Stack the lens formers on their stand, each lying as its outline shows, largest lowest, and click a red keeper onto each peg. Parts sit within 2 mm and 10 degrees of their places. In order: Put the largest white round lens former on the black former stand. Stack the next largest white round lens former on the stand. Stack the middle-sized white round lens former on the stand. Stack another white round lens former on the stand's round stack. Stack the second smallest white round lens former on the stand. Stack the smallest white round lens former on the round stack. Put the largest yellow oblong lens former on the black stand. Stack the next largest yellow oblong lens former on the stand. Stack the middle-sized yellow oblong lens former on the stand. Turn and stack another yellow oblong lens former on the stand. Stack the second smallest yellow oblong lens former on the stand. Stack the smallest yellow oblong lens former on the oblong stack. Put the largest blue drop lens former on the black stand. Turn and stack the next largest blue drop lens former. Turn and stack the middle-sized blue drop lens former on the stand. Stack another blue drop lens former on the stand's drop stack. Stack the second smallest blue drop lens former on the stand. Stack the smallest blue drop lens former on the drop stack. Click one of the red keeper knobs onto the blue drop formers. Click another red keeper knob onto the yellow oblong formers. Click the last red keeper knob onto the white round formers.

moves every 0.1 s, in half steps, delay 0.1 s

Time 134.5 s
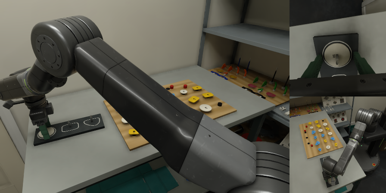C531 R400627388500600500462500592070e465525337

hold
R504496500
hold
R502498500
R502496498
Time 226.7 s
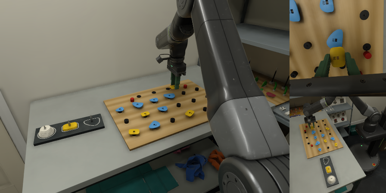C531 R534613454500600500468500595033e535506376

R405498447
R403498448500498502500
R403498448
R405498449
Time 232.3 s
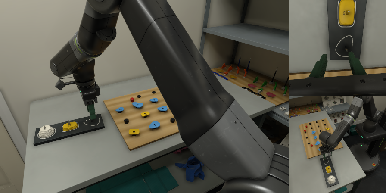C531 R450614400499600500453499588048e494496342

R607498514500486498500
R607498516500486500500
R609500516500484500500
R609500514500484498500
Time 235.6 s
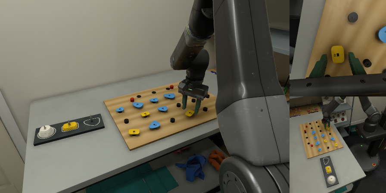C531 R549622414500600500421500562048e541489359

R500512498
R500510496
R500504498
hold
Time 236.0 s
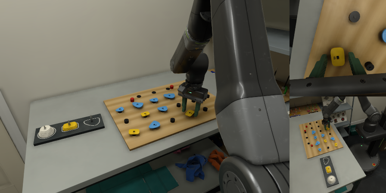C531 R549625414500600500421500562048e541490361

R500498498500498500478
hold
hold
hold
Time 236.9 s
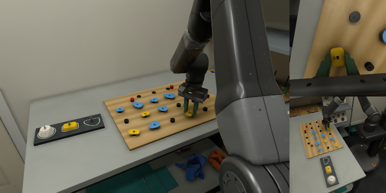C531 R549624414500600500421500561030e541490360

R496462498
R490452497
R480464495
R474484495
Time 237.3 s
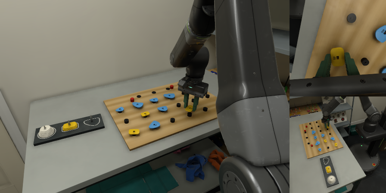C531 R548617414500600500421500561030e541486356

R482494497500500500500
hold
hold
hold
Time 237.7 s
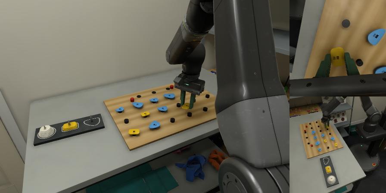C531 R545615414500600500421500561030e539485354

R478496493500502500500
R455492489500504500500
R429490488500506500500
R411490485500508500500
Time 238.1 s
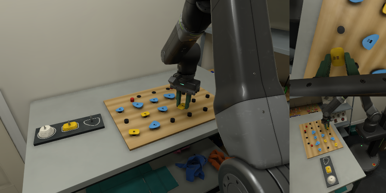C531 R535614412500600500423500563030e535485352

R399494482502510500500
R395498482502512502500
R395498482500514502500
R395498482500516502500
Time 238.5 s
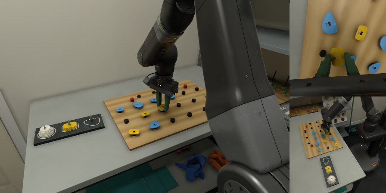C531 R512613409500600500429500570030e524485348

R395500482500516500500
R397500482500516500500
R397500482500516502500
R395498482500518502500
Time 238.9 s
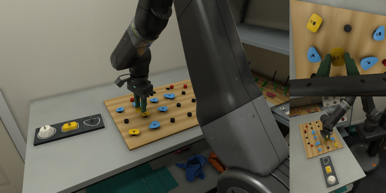C531 R489613406500600501438500579030e512488345

R395498482498518502500
R395498482500516502500
R397498482500516500500
R397498482500514500500
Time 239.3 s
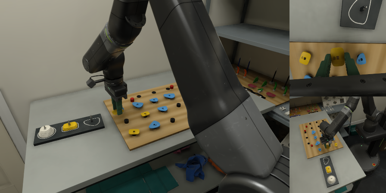C531 R465613402501600500449500586030e501492343

R397500482500514502500
R397498482500514502500
R397498482500512502500
R397500484500510502500
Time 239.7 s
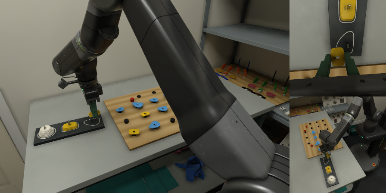C531 R441613399500600500458500591030e489499341

R405504485500508502500
R415508485
R439512489500502500500
R462516494
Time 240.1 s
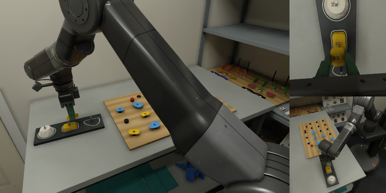C531 R424615396500600500462500592030e481507340

R484510497
hold
hold
hold
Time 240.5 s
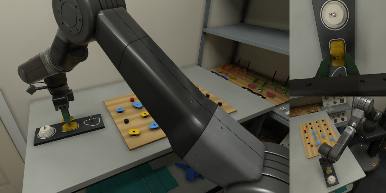C531 R420617396500600500462500593030e477510340

hold
R504498500
R506498500
hold
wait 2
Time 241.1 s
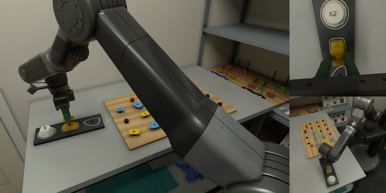C531 R421617396500600500462500593030e477510340

R502506498
R502514498
R502518500
R502518500500500502500
R502518498
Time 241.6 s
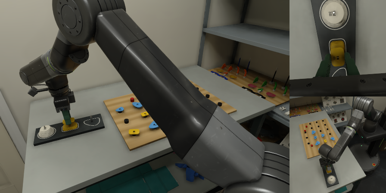C531 R421620396500600500462500593030e476512341

R502518498
R502514500
R502508500500500500514
R502502498500500500512
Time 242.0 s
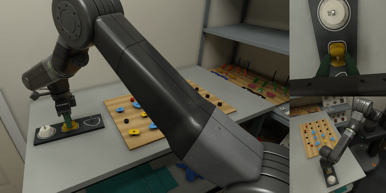C531 R420624396500600500462500593030e475514341

hold
hold
hold
R502496500
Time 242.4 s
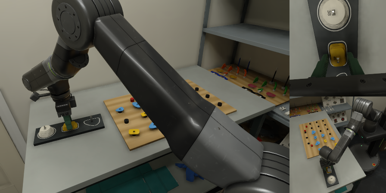C531 R421624396500600500462500593042e475514341

hold
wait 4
R504478498
R510458499
R536450494500506500500
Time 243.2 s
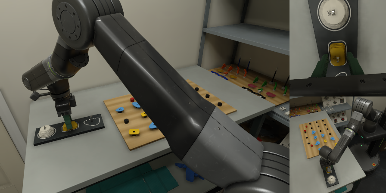C531 R421622396500600500462500593042e476513341

R567456488500510500503
R589472485500512500500
R601490484500516500500
R605500484500518500500
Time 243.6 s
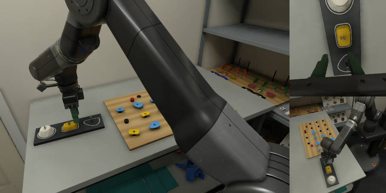C531 R433614394500600500468500595045e485501338

R605502482500520498500
R605502482500520498500
R603502484500520500500
R605502484500518500500
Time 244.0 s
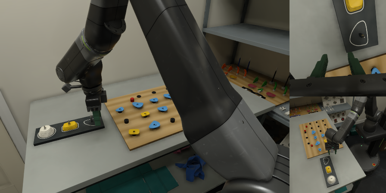C531 R456614390500600500483500598045e496491336

R603504484500516498500
R597508483500514498500
R587512485500512500500
R565512488
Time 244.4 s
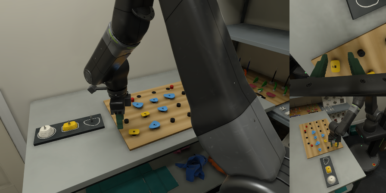C531 R481616386500600500497500600045e509484336

R542510492
R520506495
R508500498
hold
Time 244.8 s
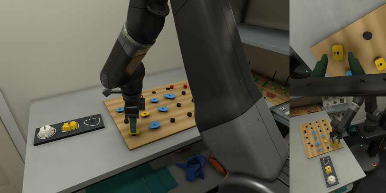C531 R488618384500600500498500600045e511483336

R500498500500502500500
R500498498
hold
hold
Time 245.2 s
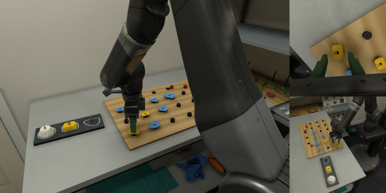C531 R488618384500600500499500600045e511483336

hold
hold
R500500500
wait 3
R502512498500498500500
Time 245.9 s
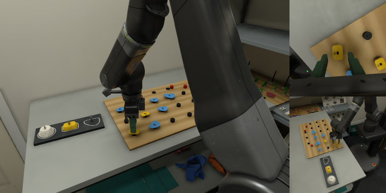C531 R488618384500600500499500600045e510483336

R502524498
R500524500500498500500
R500518500
R502514498
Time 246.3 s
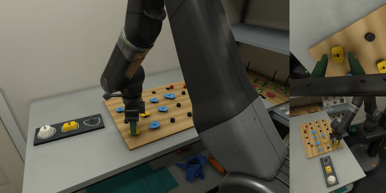C531 R488622384500600500498500600045e508486339

R502508498
R502502498
hold
R502498498500500500478
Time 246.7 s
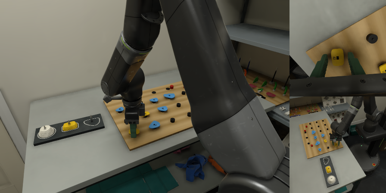C531 R488625384500600500498500600045e507487340

hold
hold
hold
hold
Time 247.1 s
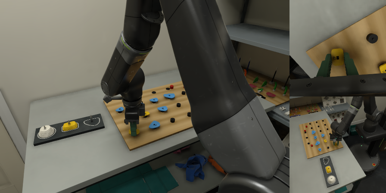C531 R488625384500600500498500600027e507487340

R502490498
R500476498
R496460500
R492452502
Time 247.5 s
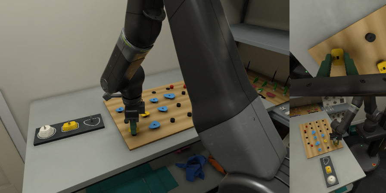C531 R488620384500600500498500600027e509484337

R484464503
R478484503
R484494501
hold
